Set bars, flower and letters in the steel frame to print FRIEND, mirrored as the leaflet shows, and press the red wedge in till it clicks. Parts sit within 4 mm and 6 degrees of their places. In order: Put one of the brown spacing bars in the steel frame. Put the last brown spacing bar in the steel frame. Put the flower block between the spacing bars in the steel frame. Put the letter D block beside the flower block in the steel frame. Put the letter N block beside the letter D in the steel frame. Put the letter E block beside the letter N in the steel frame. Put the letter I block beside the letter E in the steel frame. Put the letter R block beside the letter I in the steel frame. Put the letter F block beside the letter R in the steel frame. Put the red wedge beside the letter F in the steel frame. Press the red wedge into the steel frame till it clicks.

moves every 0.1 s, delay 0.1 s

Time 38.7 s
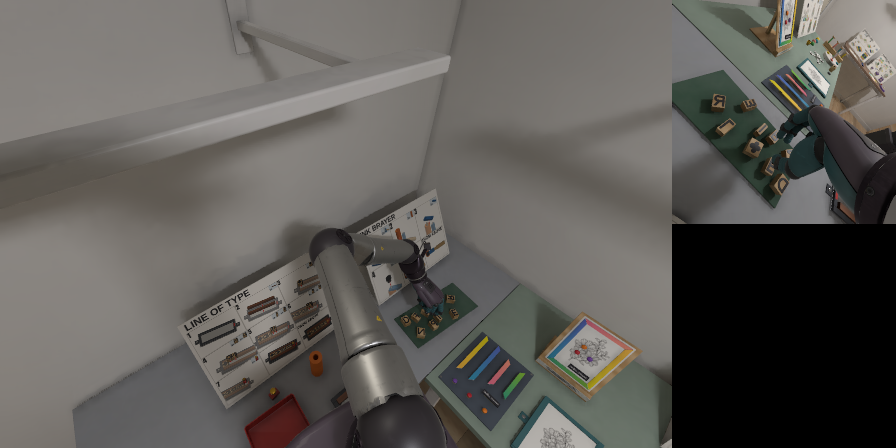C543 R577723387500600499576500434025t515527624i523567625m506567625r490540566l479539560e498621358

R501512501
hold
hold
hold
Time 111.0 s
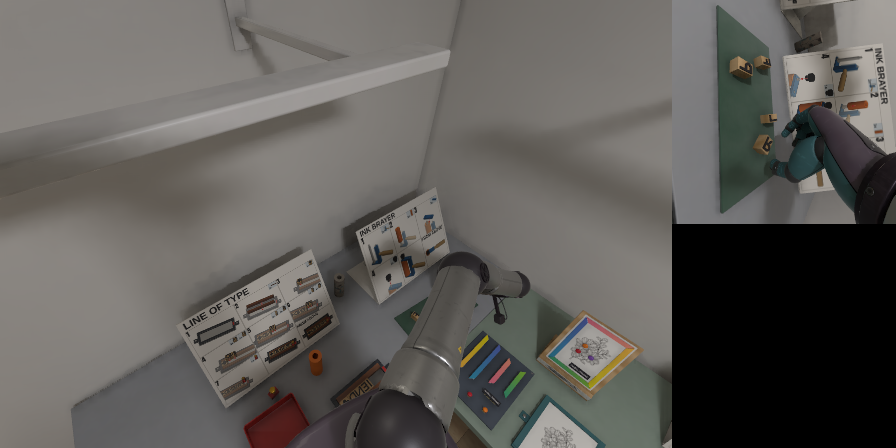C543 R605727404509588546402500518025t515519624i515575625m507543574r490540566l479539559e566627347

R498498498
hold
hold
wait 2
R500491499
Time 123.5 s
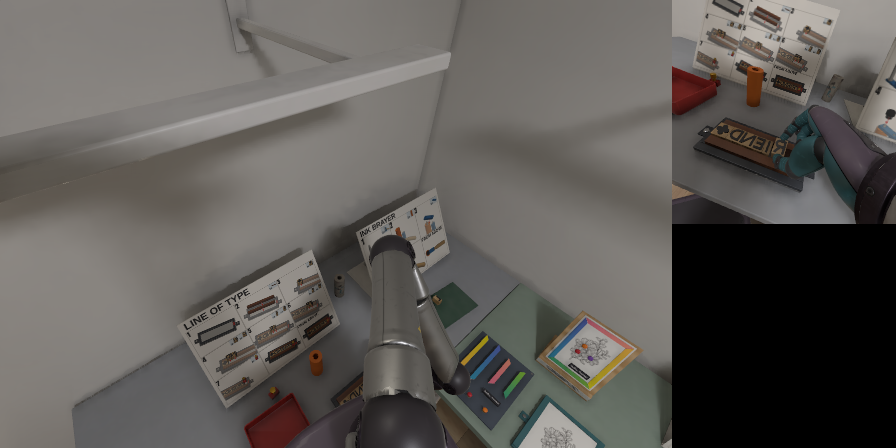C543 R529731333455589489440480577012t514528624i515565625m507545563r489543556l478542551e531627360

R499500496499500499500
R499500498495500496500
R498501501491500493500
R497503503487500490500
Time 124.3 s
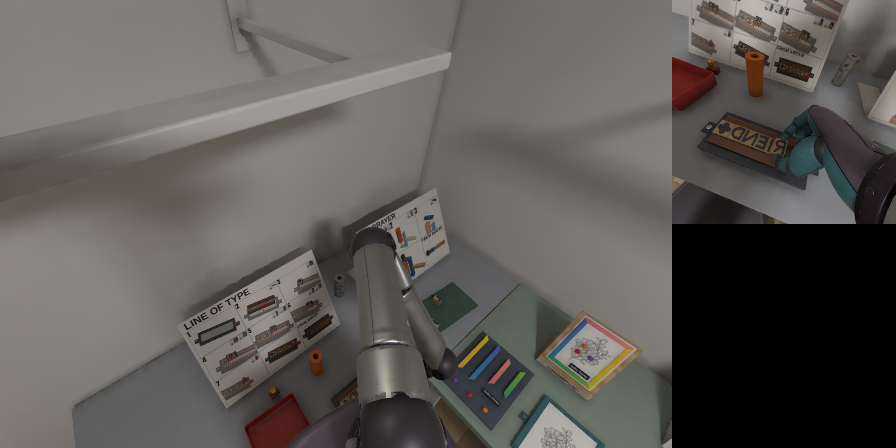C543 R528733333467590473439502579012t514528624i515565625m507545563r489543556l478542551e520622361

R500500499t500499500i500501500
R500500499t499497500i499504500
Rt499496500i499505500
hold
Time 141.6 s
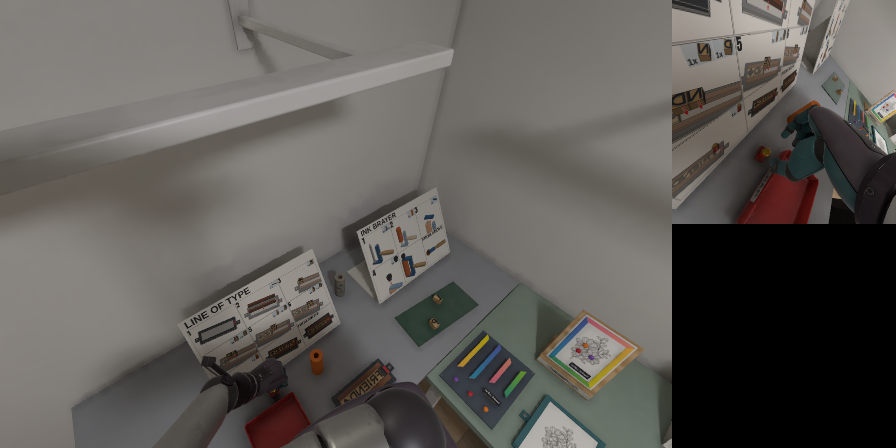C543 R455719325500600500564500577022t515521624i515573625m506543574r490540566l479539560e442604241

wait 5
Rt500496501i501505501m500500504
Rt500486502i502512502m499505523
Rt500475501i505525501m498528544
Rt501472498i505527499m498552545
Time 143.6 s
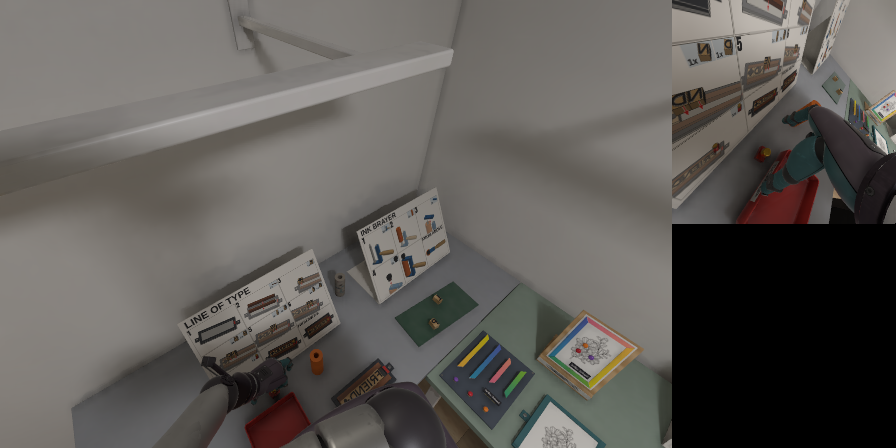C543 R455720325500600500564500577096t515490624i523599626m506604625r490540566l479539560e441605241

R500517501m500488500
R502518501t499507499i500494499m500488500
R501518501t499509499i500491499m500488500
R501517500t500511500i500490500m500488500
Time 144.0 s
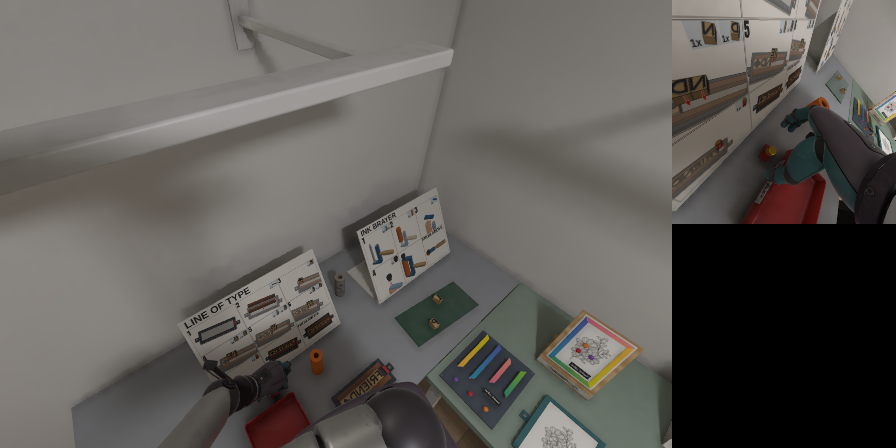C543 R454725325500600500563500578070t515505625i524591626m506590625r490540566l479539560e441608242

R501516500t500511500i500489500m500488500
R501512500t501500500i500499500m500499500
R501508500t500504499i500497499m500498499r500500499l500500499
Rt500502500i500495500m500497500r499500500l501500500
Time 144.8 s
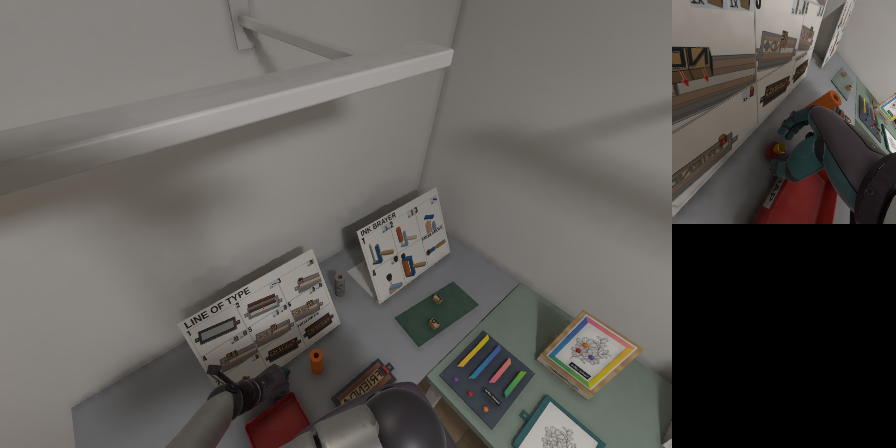C543 R454732325500600500563500578041t515518625i524575625m506574625r490540566l479539560e440614243

R501500500t500504500i500496500m500495500r500501500l499500500
Rt500503500i500495500r499500500
Rt500503500i500495500m500496500r500500501
Rt500503500i500496500m500495500l501500500
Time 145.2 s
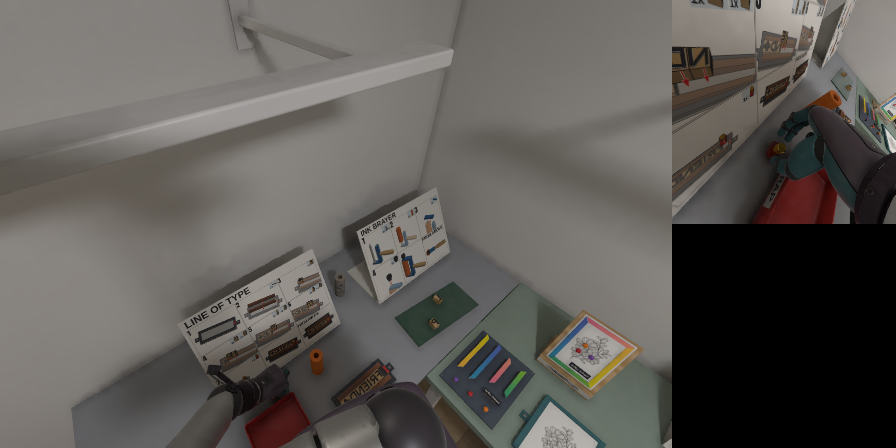C543 R454732325500600500563500578032t515524624i523571625m506570625r490541566l478539559e440614243

Rt500503500i500495500m500495500l501500500
Rt500503500i500495500m500496500
Rt500503500i500495500m500495500
Rt500504500i500495500m500495500
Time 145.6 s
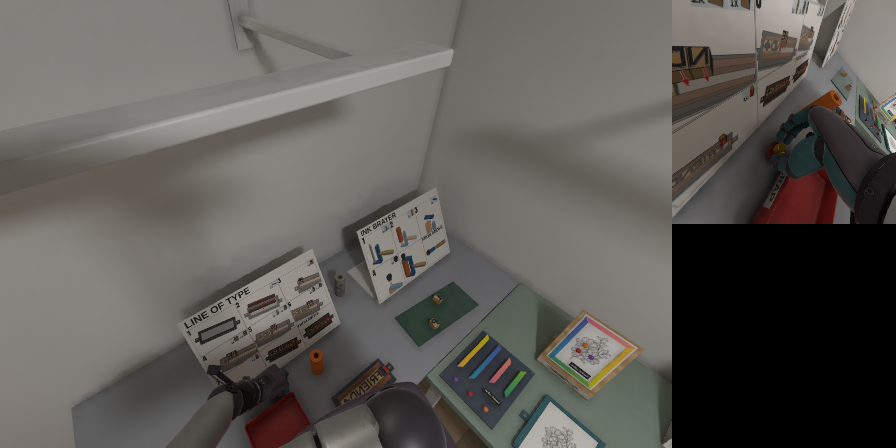C543 R454732325500600500563500578023t515527624i524565625m506564625r490540566l479539560e440614243

Ri500495500
Rt500504500i500495500m500495500
Rt499504500i500495500m500495500
Ri500495500m500495500
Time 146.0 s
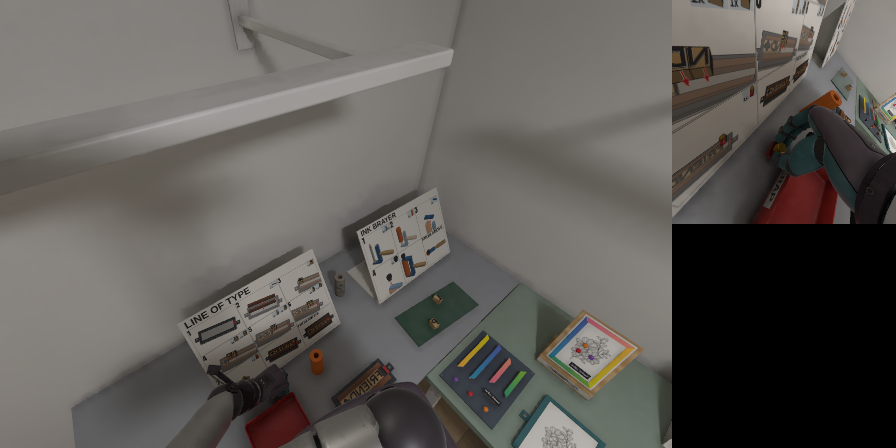C543 R454732325500600500563500578014t516531624i524559625m506559625r490540566l479539560e440614243

R501499500t500499500i500495500m500500499
R501496500t500502499i500499499m500498499
R501492499t501508498i499498499m500496498r500500499l500500499
R501486500t501514496i499497498m500494498r500500497l500500497
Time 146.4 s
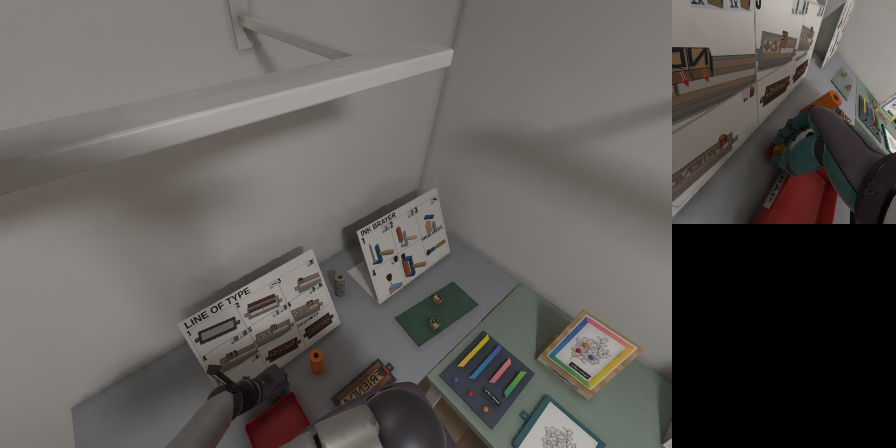C543 R454731325500600500563500578011t515530624i524555625m506557625r490540566l479539560e440613243

R501482500t501512497l501500497
R501478500i499495498r500500497
R501478500r500500497l501501497
R501483500
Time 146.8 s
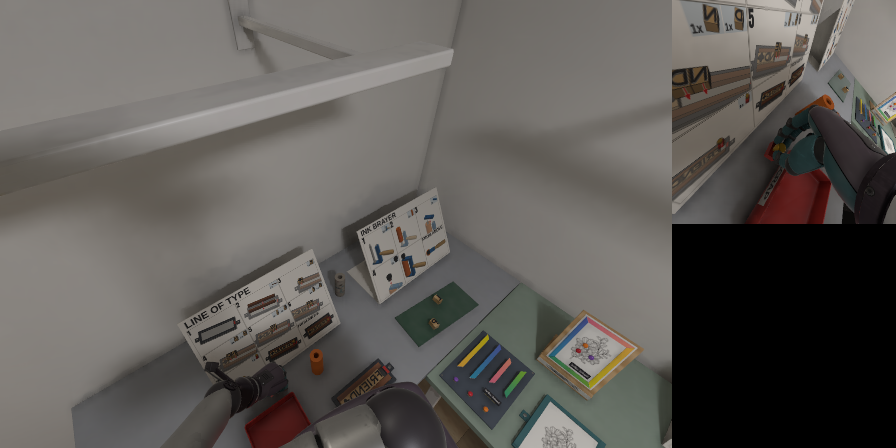C543 R454726325500600500563500578009t516533624i524556625m506557626r490540563l479539557e440609242

Rt500510497r500500497
Rr500500497l500500498
Rt500511497m499493497l500500498
Rt500513496i499495498r500501497l500500498
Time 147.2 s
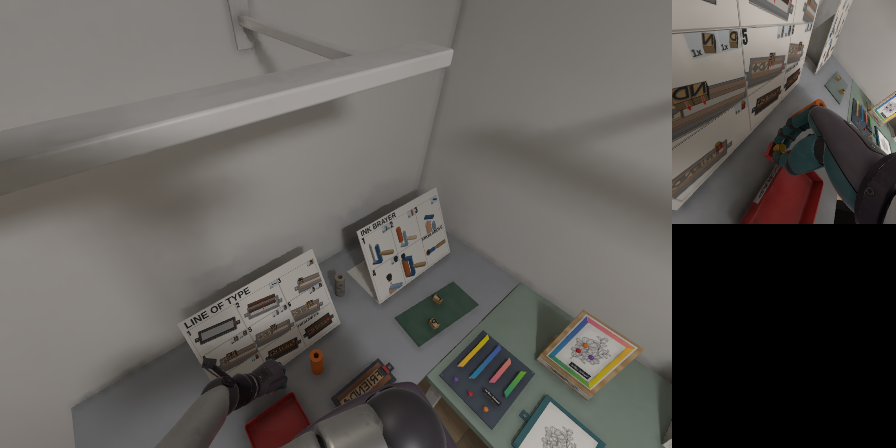C543 R454722326500600500563500578009t515533624i524556625m506557626r490540560l479540554e441606242

R502498500t501514496i499494498m499492496l500501498
R502488500500501500500
R504475500501503500500r500501499
R510463501501507500500l500501499
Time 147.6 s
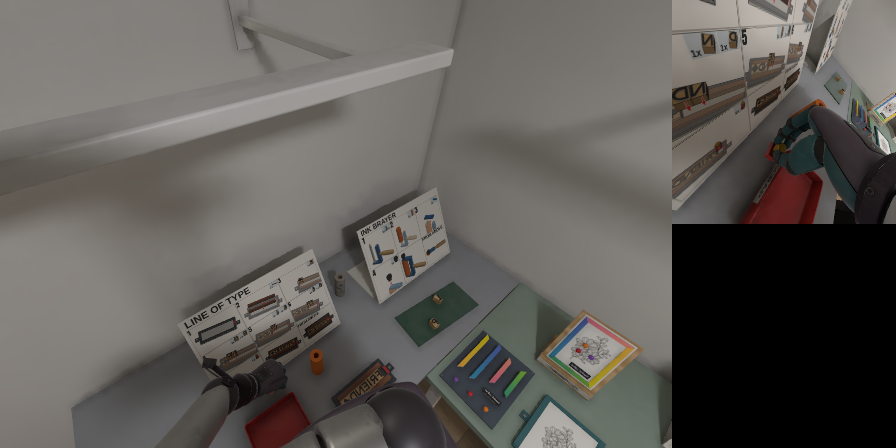C543 R454721326500600500563500578008t515533624i524555625m505557625r490541557l479541552e441605242

R517458503502513499500
R529459505502520498500t500514496r499501499
R538464506502527497500
R551472509502534496500
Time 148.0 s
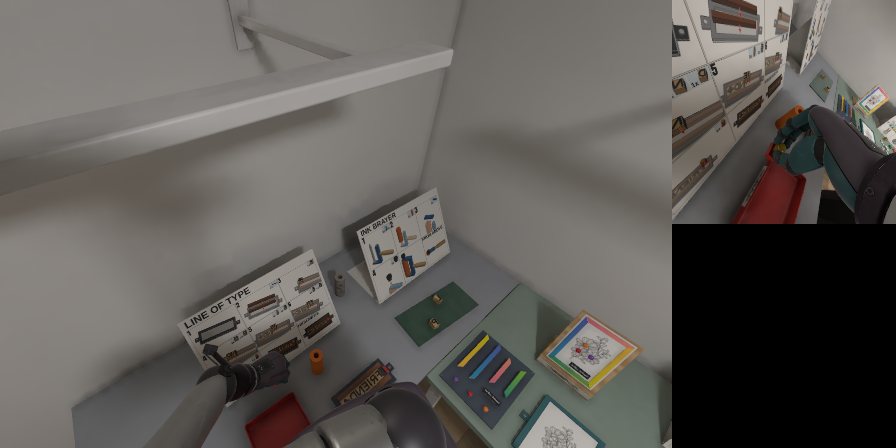C543 R459708326501600501573498569008t516533624i524555625m505557625r490542556l478542551e444597240

R562480512502540496500
R572488514502543495500
R577494515501545494500
R579498515500545494500
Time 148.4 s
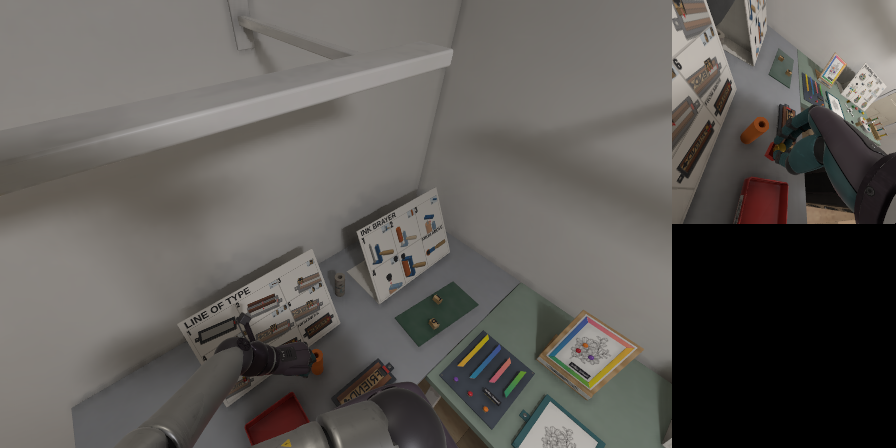C543 R482700331507600502596492525008t515533624i524555625m505557625r490542556l478542551e439597254

R580500516500546494500
R580503516499546494500
R578506515498545494500t500511496i499495498m501493497r500501500
R571512513497542495500t500509497i499496499m501494498
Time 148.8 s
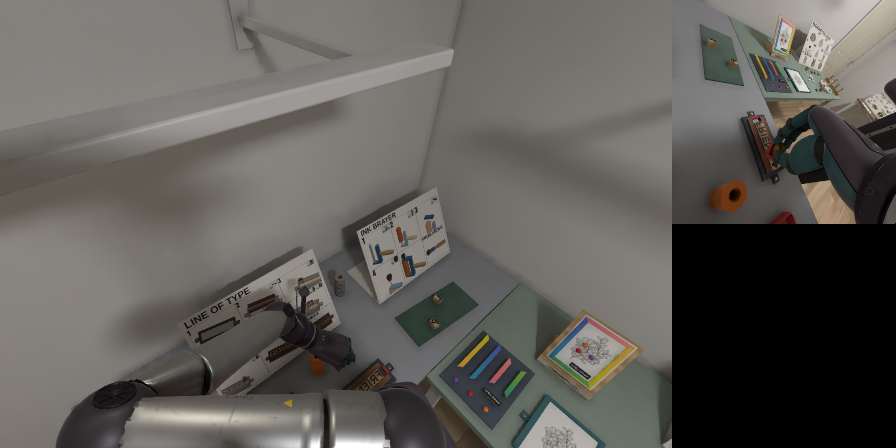C543 R505700335513599497597486478008t515533624i524555625m505557625r490542556l478542551e435603277

R563518511498539496500
R551527509498533496500i499497499
R540533507498527497500t500511497i499496499m499493497
R527538504498520498500t500513496i499495498m499492496
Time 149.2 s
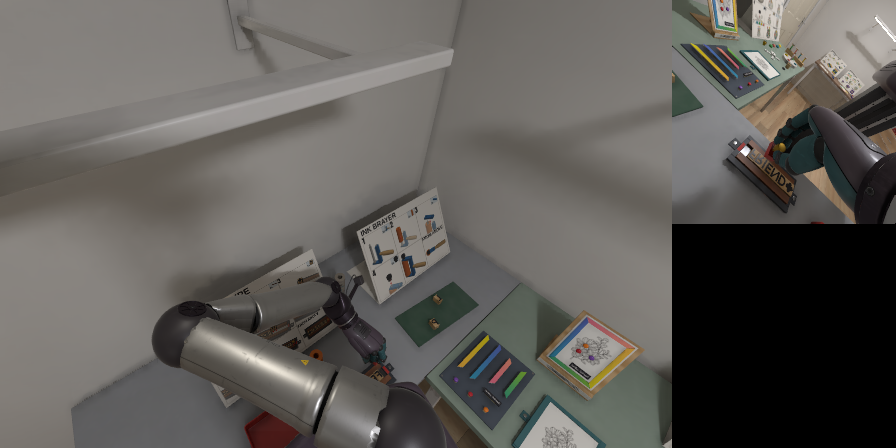C543 R527706339515598487575480437008t515533624i524555625m507557626r490543556l478542551e442614310

R518539502499513499500t500514496i498494498
R510534500500507500500
R505526500
R502515499m500492496
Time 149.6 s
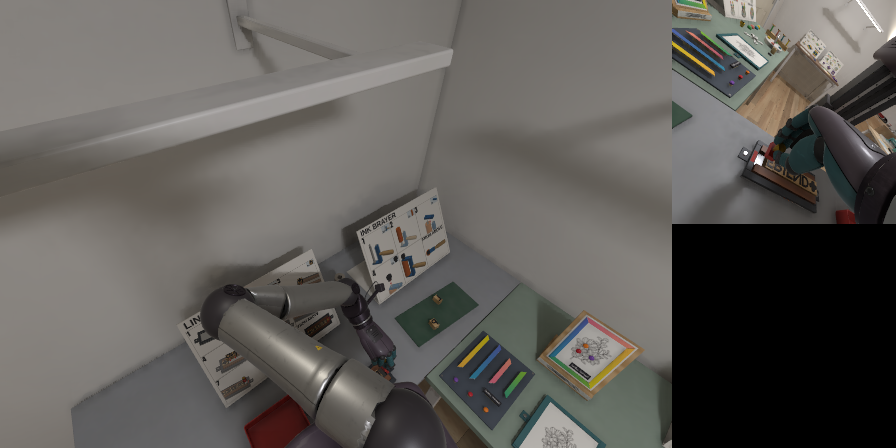C543 R535720340514597482561477424008t515533624i523555625m506557626r490543556l478542551e451627325

Rt501512496i499496498m500493497
R501501499500500500500t500510497m500494497
hold
Ri499496499
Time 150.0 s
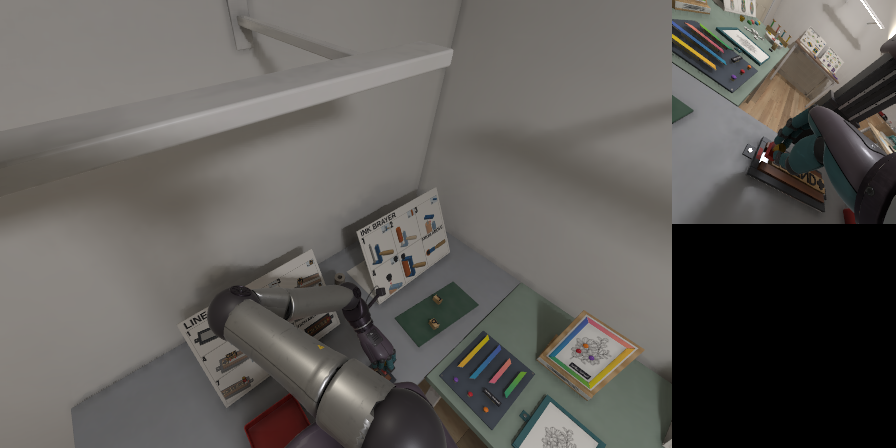C543 R535723340514597482561478424008t515533624i523555625m506557626r490543556l478542551e451628325

hold
hold
hold
hold
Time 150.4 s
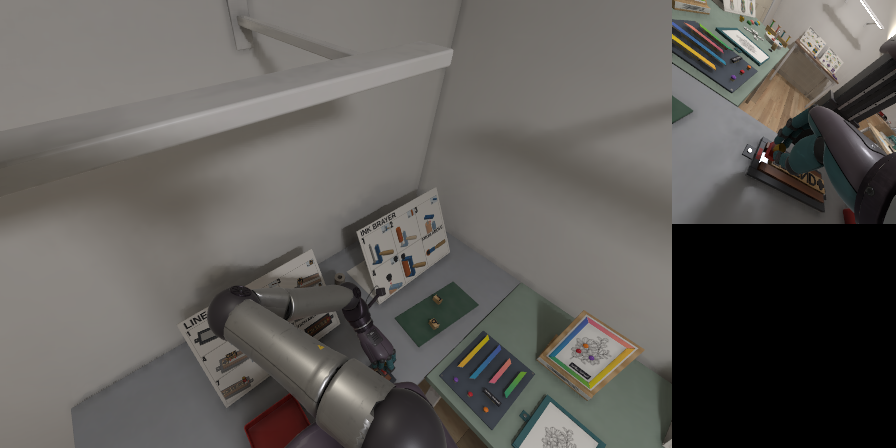C543 R535723340514597482561477424008t515533624i523555625m506557626r490543556l478542551e451628325

R502503500499498502500
R503507500498496504500
R503510501498496504500
R502509500
R499506499
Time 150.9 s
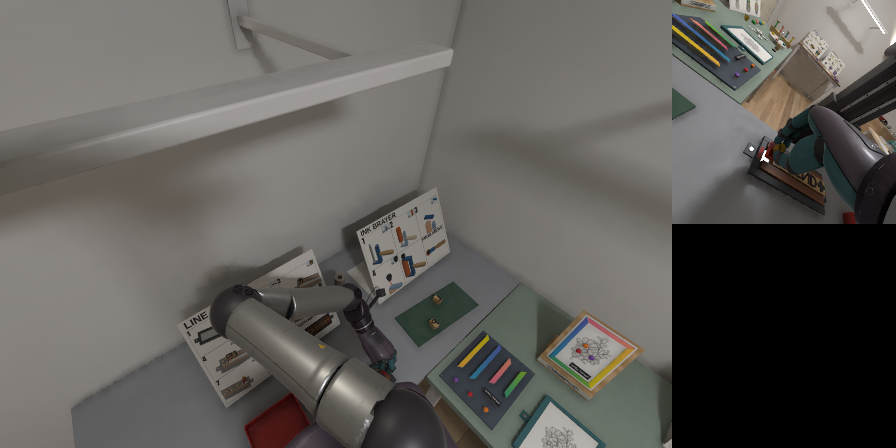C543 R535725340512598481564478426008t515533624i523555625m506557626r490543556l478542551e452628326

R498503498
R497501498
R498500498501500501500
R500500497504500504500
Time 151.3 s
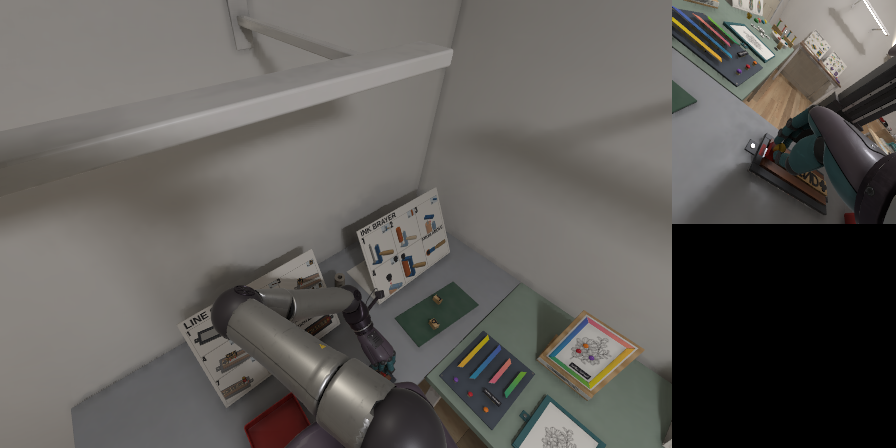C543 R534726340511598481564478426008t515533624i523555625m506557626r490543556l478542551e452629326

R503501495509500507500e500486502
R505502494513500511500e503479507
R506503493515500511500
R505503495511500508500t501511497m499493497
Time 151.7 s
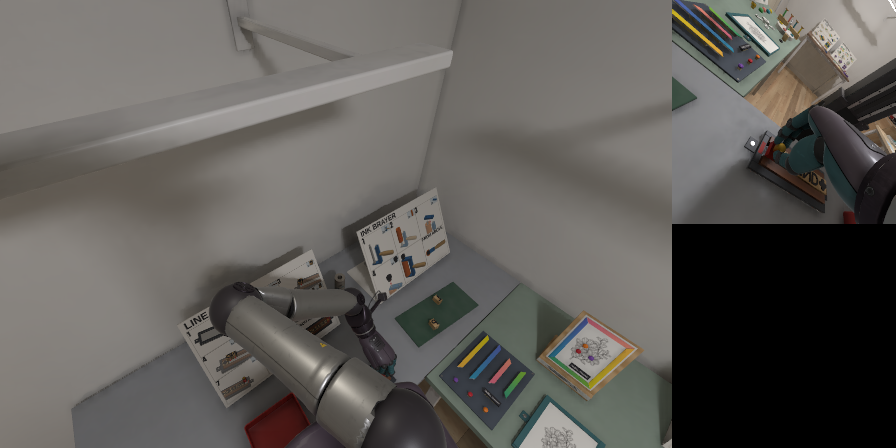C543 R534727339504599489565489425008t515533624i523556625m506557626r490543556l478542551e452626327

R504503497506500504500t501513496i499495498m499492497
R502503499t501511497i499496498m500493497
R501504499t501509497
R502504500m500494497
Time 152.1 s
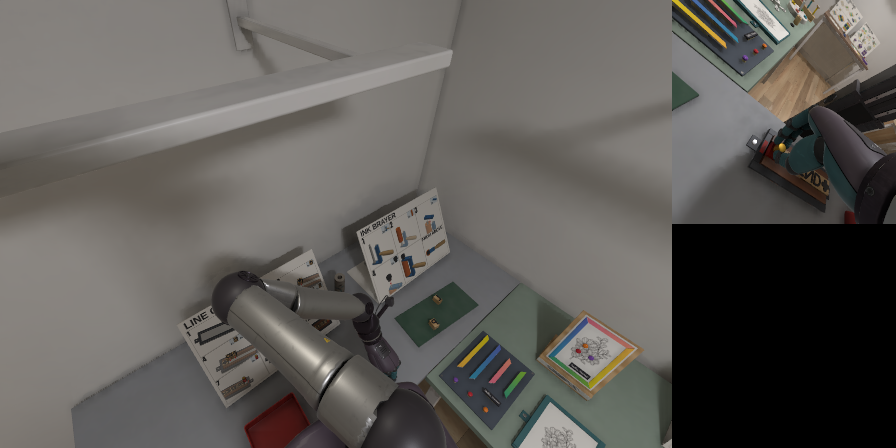C543 R535728338497600499566501425008t515533624i523555625m506557626r490543556l478542551e454621329

R502504500t500510497
Ri500497499
hold
hold
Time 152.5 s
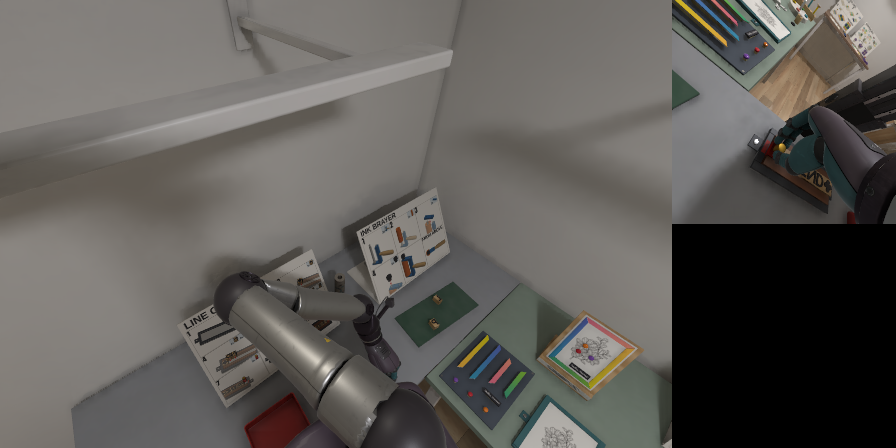C543 R535730338497600498566501425008t515533624i524555625m506557625r490543556l478542551e454622330

Rt500508498i499498499m500495498
Rt500502500i500499500m500498500
Rt500499500i500501500m500501500
Rt500497500i500503500m500503500
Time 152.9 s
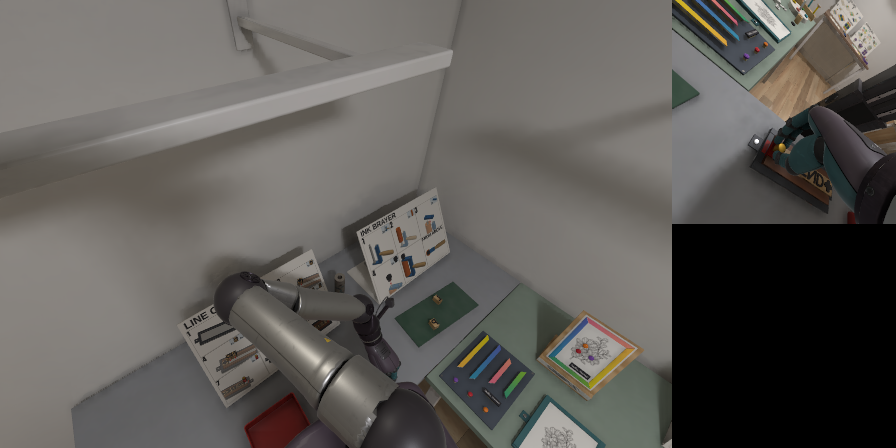C543 R535730338497600498566501425010t515532625i524556625m506558626r490543556l478542551e454622330

Rt500495500i500505500m500505500
Rt500492499i500512500m500512499r500498503l500498504
Rt500494499i500510500m500509499r500497504l500499503
Rt500498500i500506500m500505500r500499505l501498506
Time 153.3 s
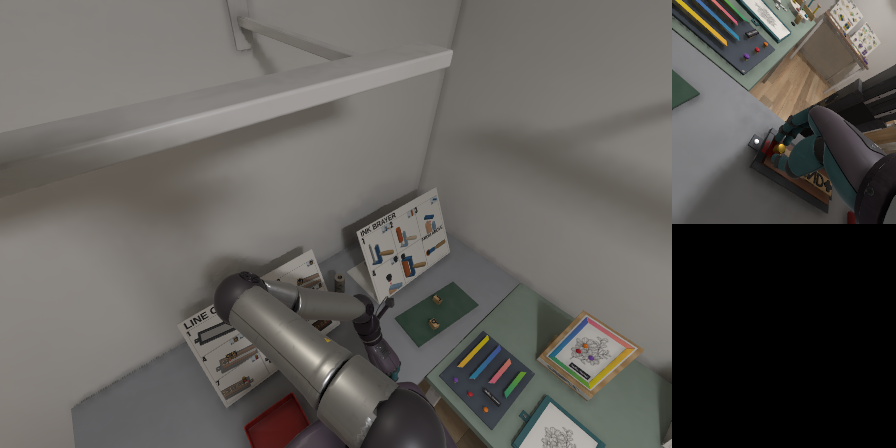C543 R535730338497600498566501425024t515526624i524564625m506565625r490542558l478541552e454622330

Rr500500503l500500503
R499496500r500500502l500500503
R498492501501500499500t500505500i500497500m500496500r500499505l500499504
R498489500501500498500t500505499i499499500m500497499r500499504l501499503
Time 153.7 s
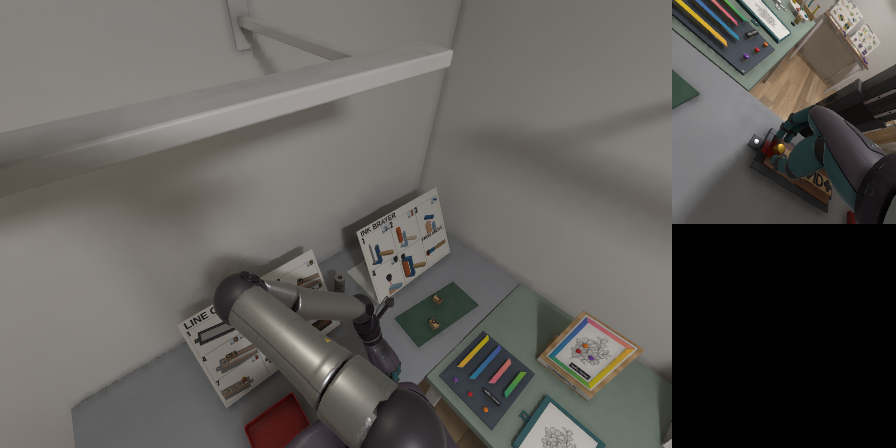C543 R535729338497600499566501425028t515525624i524567625m506568626r490541562l478540557e454622330

R500489499501500497500t500504500i500497500m500497499
R501492499501500498500t500504499i500499500m500498499
Rt500500501m500499500r500500501
R501499500t500503499i500499500m500498500r500501500
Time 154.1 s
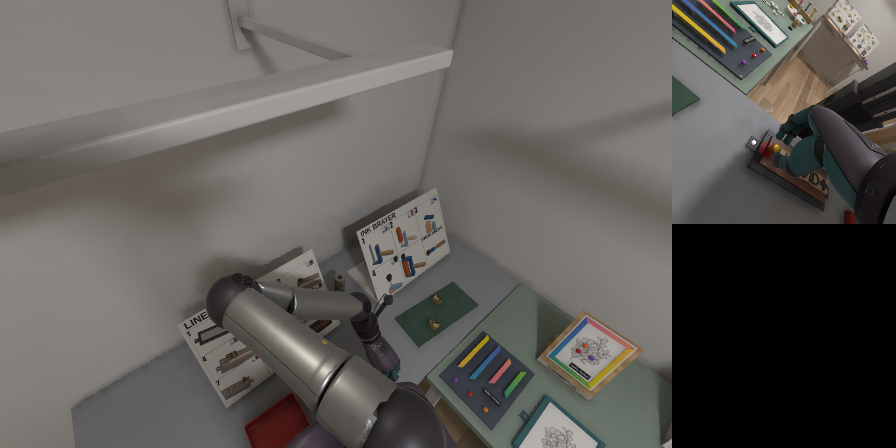C543 R535726338500600500566500425019t515530624i524565625m506564625r490540565l479539559e452620327

Rt500502500i500496500m500497500r500500501
Rt500504500m500496500
Ri500496500m500496500
Rt500503500i500496500m500496500
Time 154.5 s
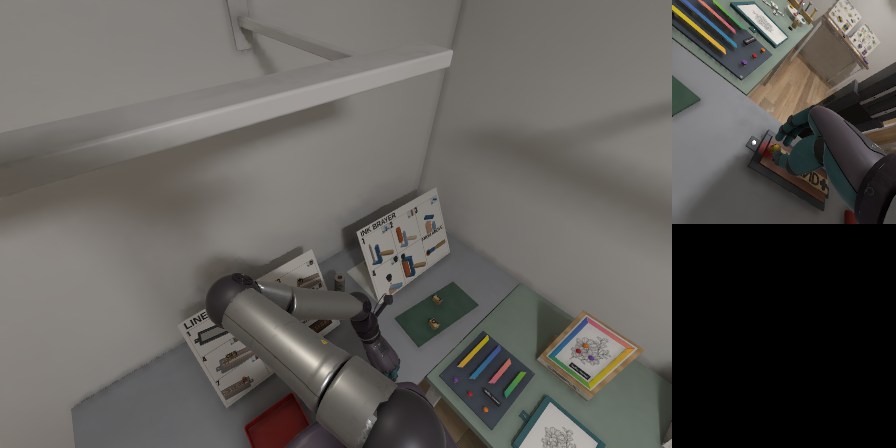C543 R535726338500600500566500425013t515533624i524561625m506561625r490540566l479539559e452620327

Rt500503500i500496500m500496500
Rt500504500i500495500m500496500
Ri500495500m500496500
Rt499504500i500495500m500496500
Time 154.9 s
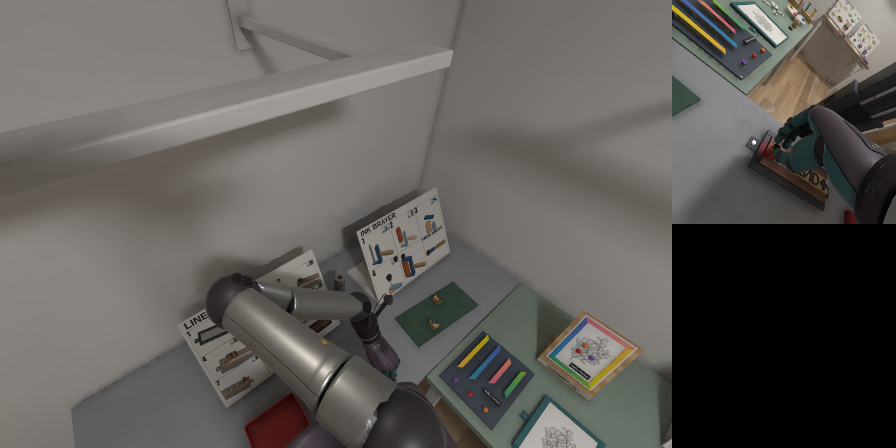C543 R535726338500600500566500425005t516537624i524556625m506556625r490540566l479539559e452620327

Rt499504500i500495500m500496500
Rt500504500m500496500
Rt500504500
R501502499t501504499i499497499r500500499
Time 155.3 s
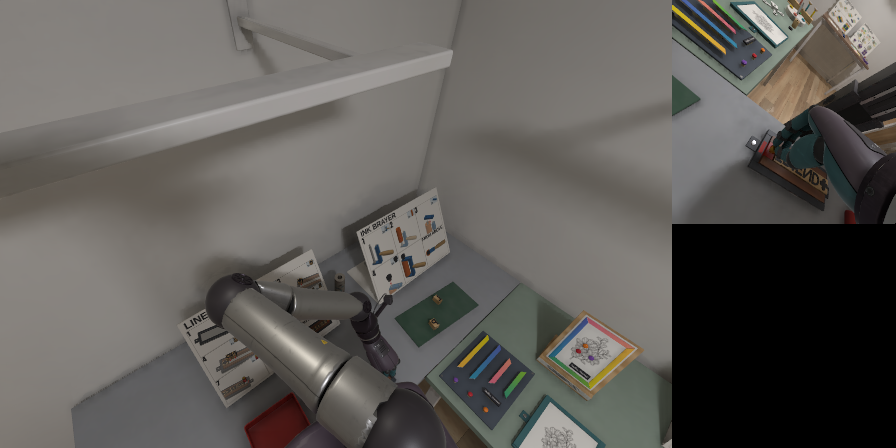C543 R535726338500600500566500425000t515541624i524551626m506552625r490540566l479539559e452620327

R501504499t501509497i498495498m500496498r500500497l500500498
R501506499t501514494i498492497m499493496
R501505500r500500497l501500497
R501504500r500500497l501501497
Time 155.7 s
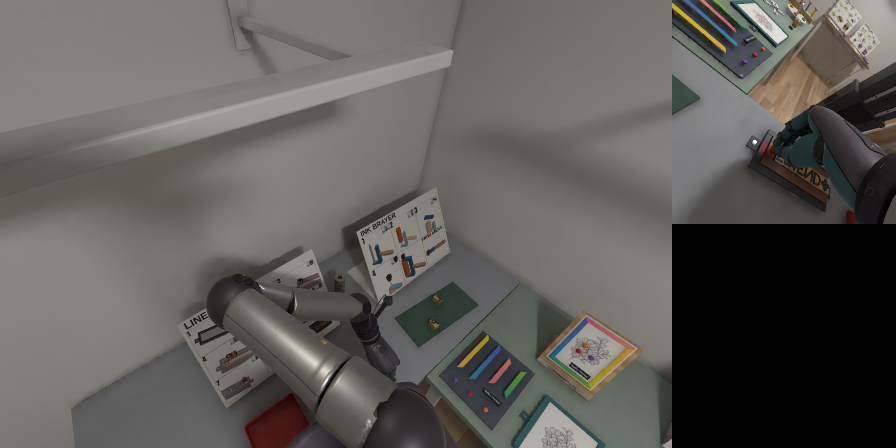C543 R535727338500600500566500425000t515543624i524550625m506550624r490540564l479539558e452621327

Rl501500498
R501499499t501507497i498497498m500498498r500500499l501500500
R501496499t501498500i500504500m501504500r500500502l500500502
R500495500t500484501i500513500m501516501r500501504l500500502
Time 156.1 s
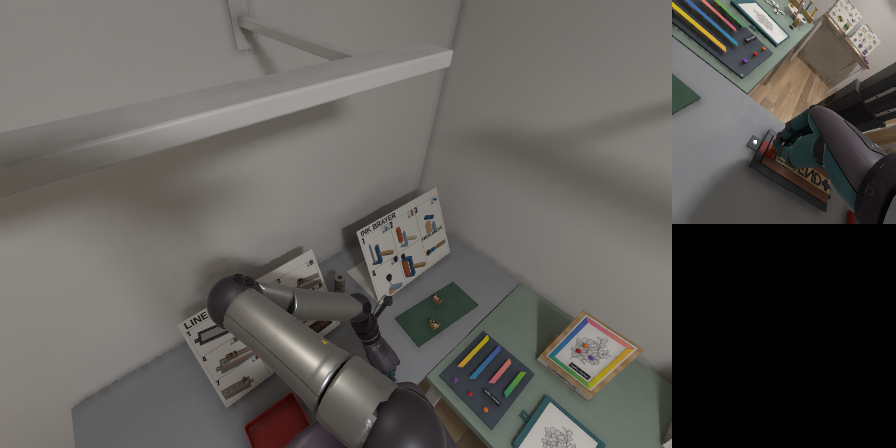C543 R535727339500600500566500425000t515543623i524550625m505550624r490540562l480539556e452621327

Rt500483501i500515500m501516501
R500501501i500513500r500500502l500500502
R501507500r500500501
R501511500l500500502
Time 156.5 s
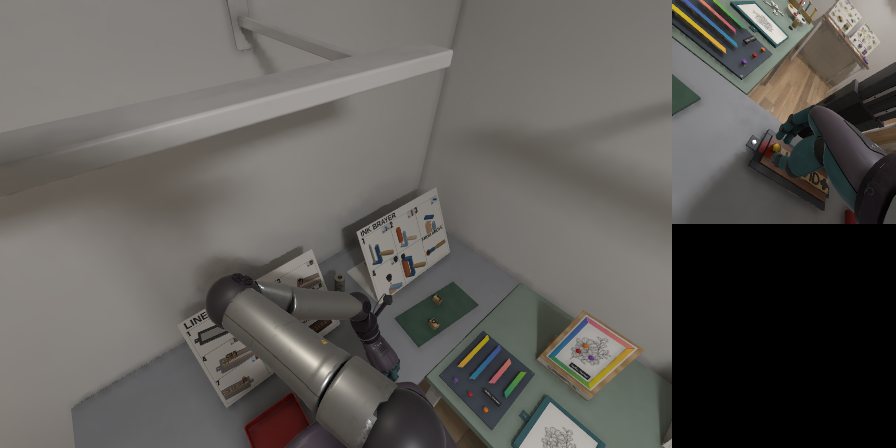C543 R535727339500600500566500425024t515527624i524565625m507566625r490540565l479539558e452620327

R501512499
R501508499
R501505500
hold
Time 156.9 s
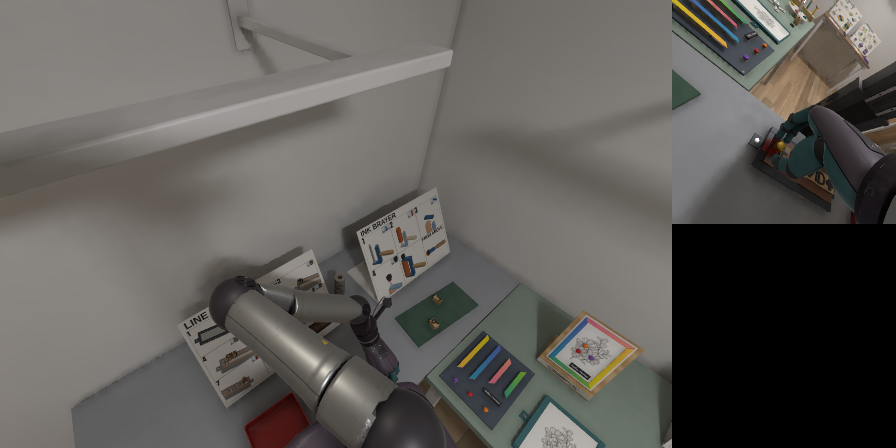C543 R535730339500600500566500425026t515526624i524567625m507567625r490540566l479539560e452623328

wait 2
R502499499t500501500i500501500
Rl500500499
Rt500505500i500496500m500496500l500499500
Ri500496500
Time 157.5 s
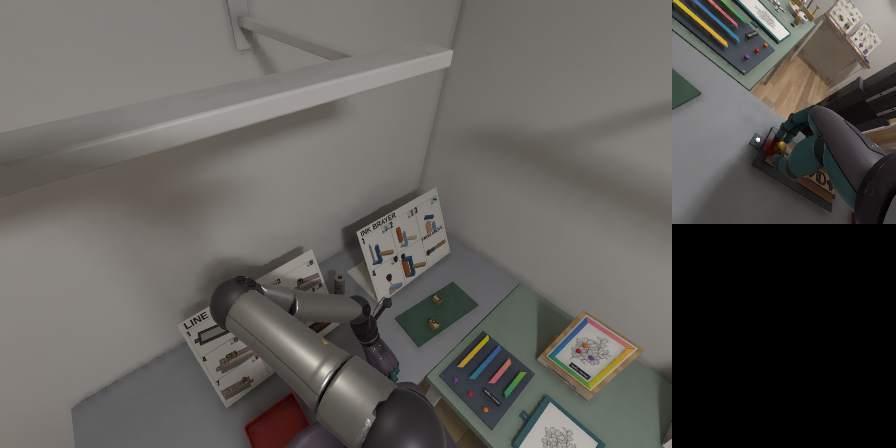C543 R535730339500600500566500425026t515527624i524567625m507567625r490540566l479539559e453623328

Rt500504500m500495500l500500501
R501500499t500504500i500496500m500495500
Ri500496500m500495500
Rt500503500i500496500m500495500
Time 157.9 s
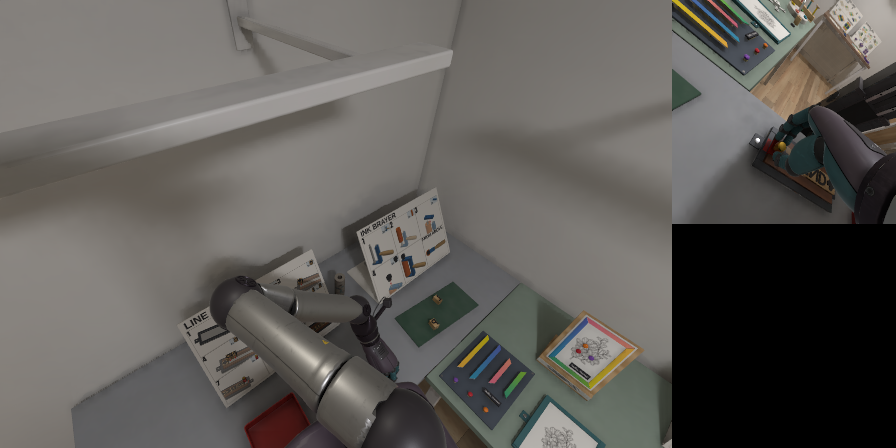C543 R535730339500600500566500425016t515531624i524563625m507562625r490540566l479539560e453623328

Rt500504500i500496500m500501500
Rt500499500i500496500
R501499500i500497500
Rt500501500i499500500m500497500l500500499
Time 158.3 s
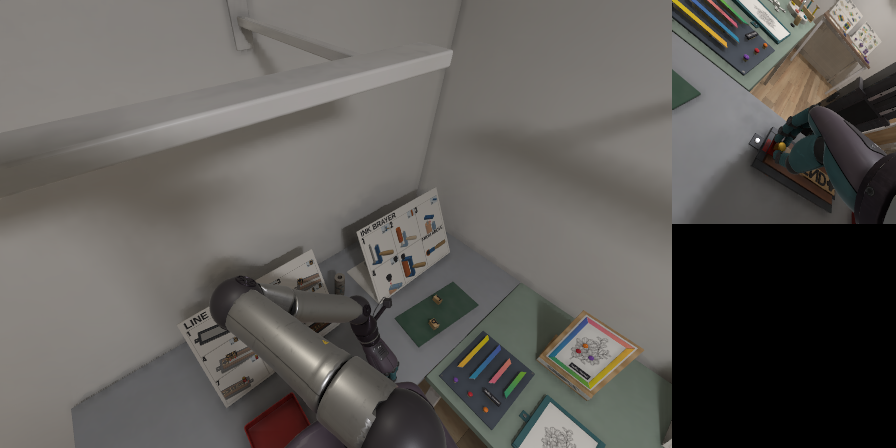C543 R535730339500600500566500425012t515533625i524559625m507561626r490540566l479539560e453623328

R501498500r500500499
R501498500l500500498
R501497500t500502499
Rr500500499
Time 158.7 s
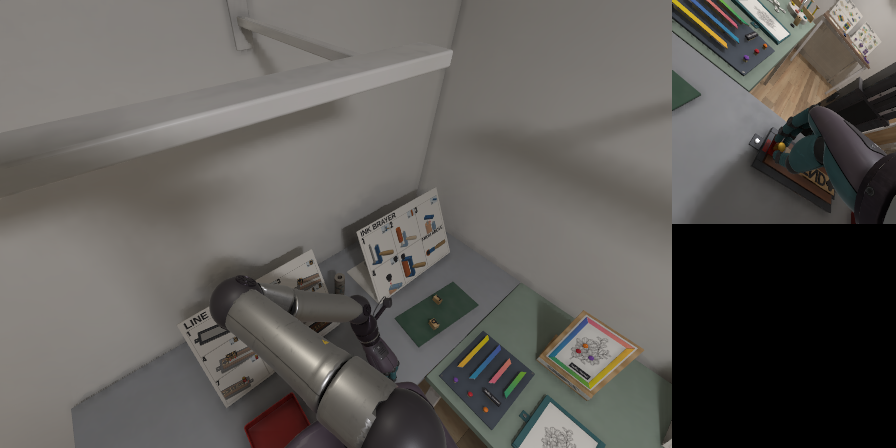C543 R535730339500600500566500425012t515533625i524559626m507560626r490540565l478539558e453623328

hold
hold
Rt500501500
R501499499m500497498
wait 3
Rt500501500m500499500
Rt499500500m500500501
Rt500498500i500502500m500502500
Rt500495500i500505500m500504500
Rt500493500i500509500m500508499
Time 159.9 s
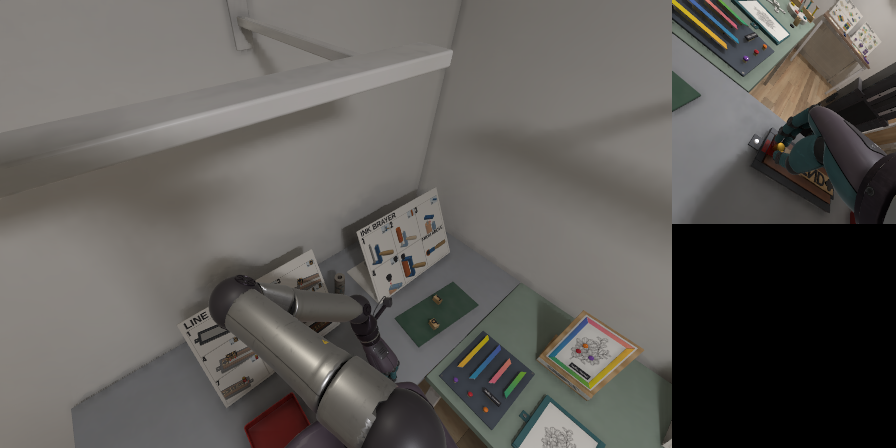C543 R535729339500600500566500425013t515532625i524560626m507561626r490540564l478539558e452622328

Rt500495500i500507500r500500501l500500501
Ri500504500m500504500
Rr500500502
Rr500500501
